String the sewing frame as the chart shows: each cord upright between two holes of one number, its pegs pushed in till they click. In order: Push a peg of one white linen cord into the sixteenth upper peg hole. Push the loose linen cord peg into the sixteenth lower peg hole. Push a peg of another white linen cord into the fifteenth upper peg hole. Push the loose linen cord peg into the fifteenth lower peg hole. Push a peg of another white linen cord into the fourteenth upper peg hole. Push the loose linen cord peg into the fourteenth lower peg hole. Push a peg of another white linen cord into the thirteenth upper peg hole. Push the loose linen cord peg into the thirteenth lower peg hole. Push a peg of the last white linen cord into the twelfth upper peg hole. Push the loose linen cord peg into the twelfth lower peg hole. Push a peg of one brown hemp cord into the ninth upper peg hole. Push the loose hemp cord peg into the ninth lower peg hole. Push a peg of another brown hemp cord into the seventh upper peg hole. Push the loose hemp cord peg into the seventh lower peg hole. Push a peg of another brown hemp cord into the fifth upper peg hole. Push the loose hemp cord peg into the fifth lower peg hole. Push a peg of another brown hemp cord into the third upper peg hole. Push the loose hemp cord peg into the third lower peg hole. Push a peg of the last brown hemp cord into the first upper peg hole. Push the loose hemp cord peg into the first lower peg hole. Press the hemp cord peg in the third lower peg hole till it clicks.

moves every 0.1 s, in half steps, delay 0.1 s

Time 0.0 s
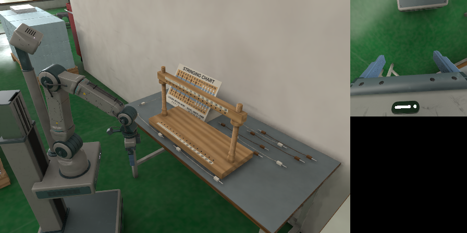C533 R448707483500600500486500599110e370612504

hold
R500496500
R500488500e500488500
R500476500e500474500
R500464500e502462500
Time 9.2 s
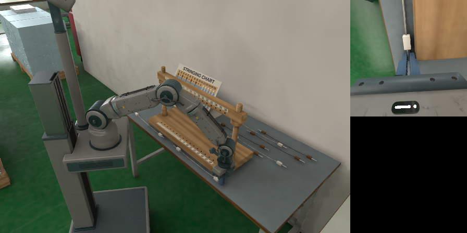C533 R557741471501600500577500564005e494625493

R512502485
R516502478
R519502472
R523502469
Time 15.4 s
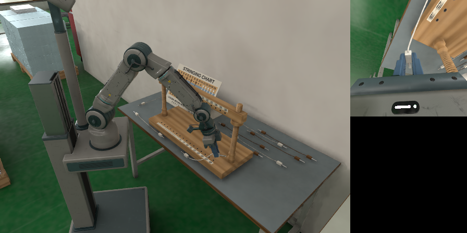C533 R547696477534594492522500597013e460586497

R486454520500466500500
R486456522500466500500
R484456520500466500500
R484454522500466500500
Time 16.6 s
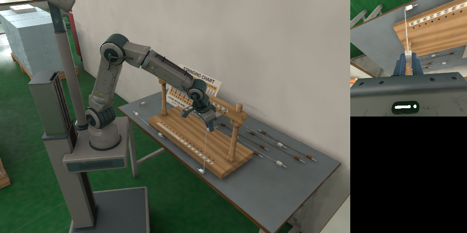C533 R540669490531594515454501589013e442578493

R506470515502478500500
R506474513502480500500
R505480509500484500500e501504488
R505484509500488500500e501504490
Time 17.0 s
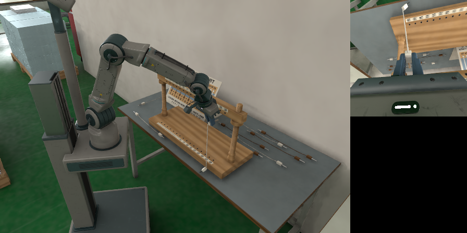C533 R541663493529594520441500581013e442578491

R505486508500490500500
R503490508500492500500
R501492506500494500500
R500496504
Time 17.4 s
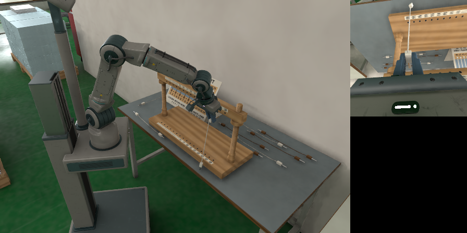C533 R542661494527594522437500577013e442578491

hold
hold
hold
hold
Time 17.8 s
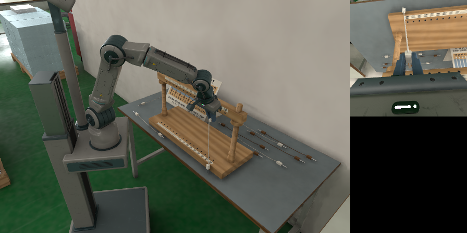C533 R542661494527594522436500577013e443578491

hold
hold
hold
hold
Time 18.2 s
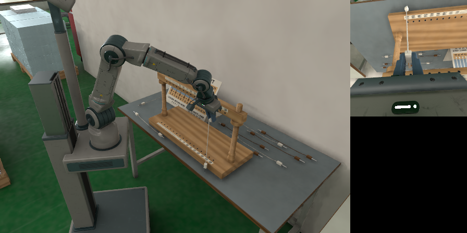C533 R542661494527594522436500577013e443578491

hold
hold
hold
hold
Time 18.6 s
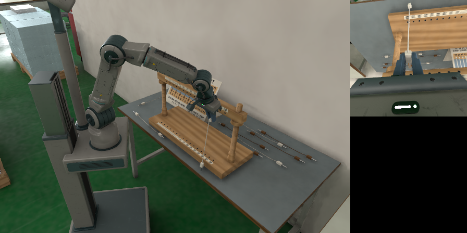C533 R542661494527594522436500577013e443578491

hold
hold
hold
hold
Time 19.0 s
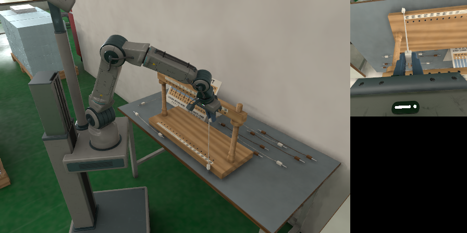C533 R542661494527594522436500577013e443578491

hold
hold
hold
hold
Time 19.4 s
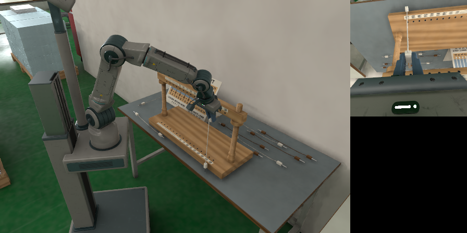C533 R542661494527594522436500577013e443578491

hold
hold
hold
hold
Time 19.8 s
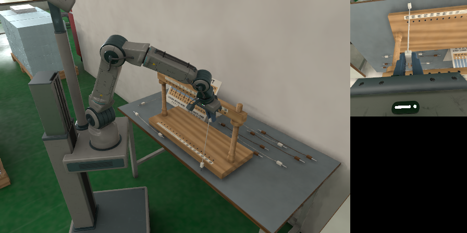C533 R542661494527594522436500577013e443578491

hold
hold
hold
hold
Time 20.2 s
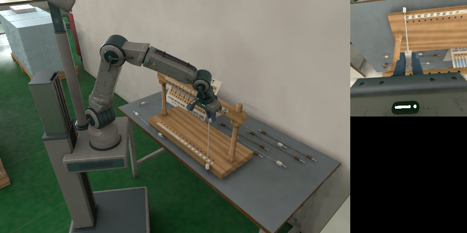C533 R542661494527594522436500577013e443578491

hold
hold
hold
hold
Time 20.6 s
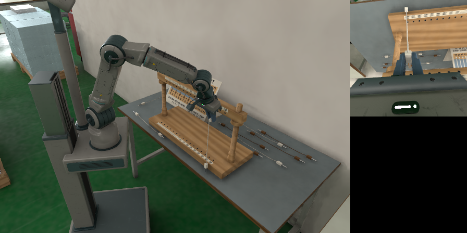C533 R542661494527594522436500577013e443578491

hold
hold
hold
hold
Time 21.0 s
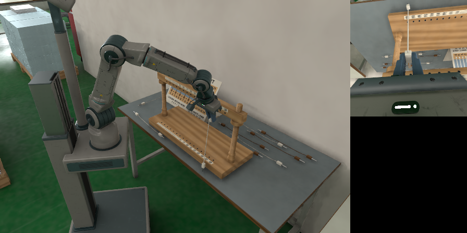C533 R542661494527594522436500577013e443578491

hold
hold
hold
hold
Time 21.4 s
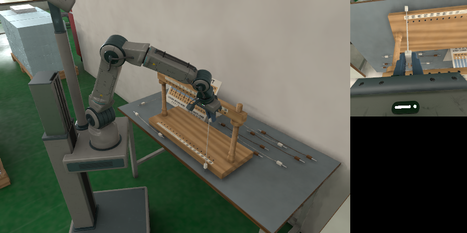C533 R542661494527594522436500577013e443578491

hold
hold
hold
hold
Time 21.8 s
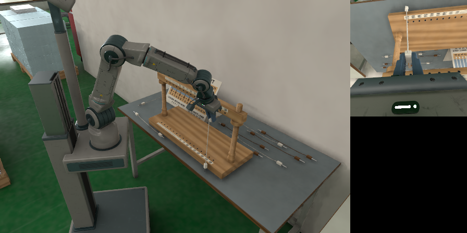C533 R542661494527594522436500577013e443578491

hold
hold
hold
hold
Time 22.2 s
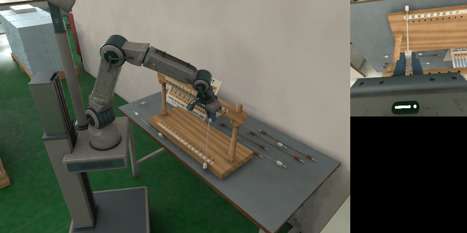C533 R542661494527594522436500577013e443578491

hold
hold
hold
hold
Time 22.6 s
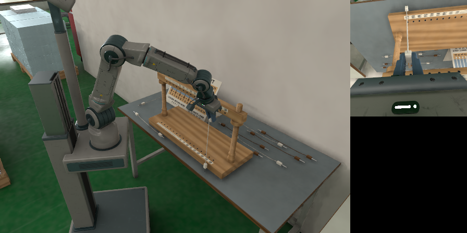C533 R542661494527594522436500577013e443578491

R502498502
R504498504
R509500505
R511500509
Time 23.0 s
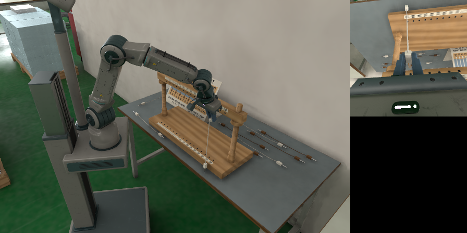C533 R543661495527594522436500577013e443579491

R513500511
R515500512500498500500
R515500512
R515500510
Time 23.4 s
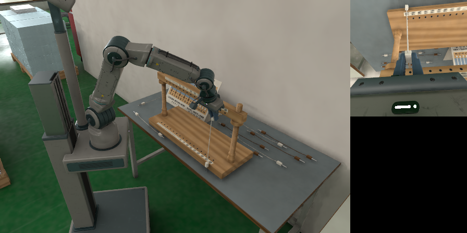C533 R545661497527594522436500576013e445580490

R511498507
R507500505
hold
R500500502
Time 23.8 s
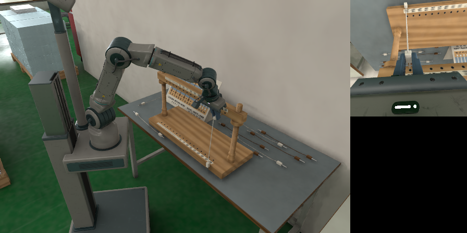C533 R547661499527594522436500576013e447580490

hold
hold
hold
hold
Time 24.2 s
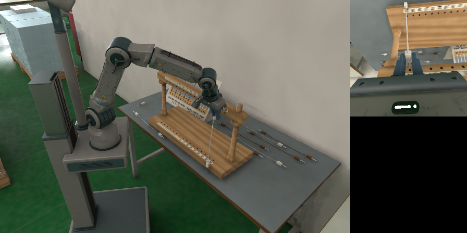C533 R547661499527594522436500576013e447580490

hold
hold
hold
hold
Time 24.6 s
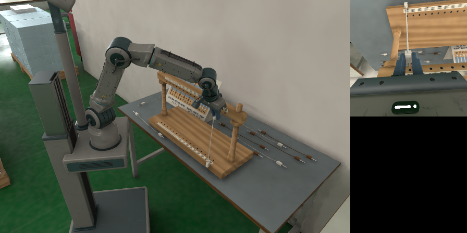C533 R547661499527594522436500576013e447580490

hold
hold
hold
hold
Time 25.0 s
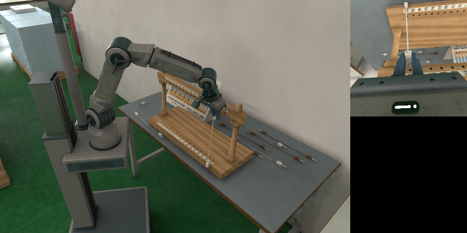C533 R547661499527594522436500576013e447580490

hold
hold
hold
hold
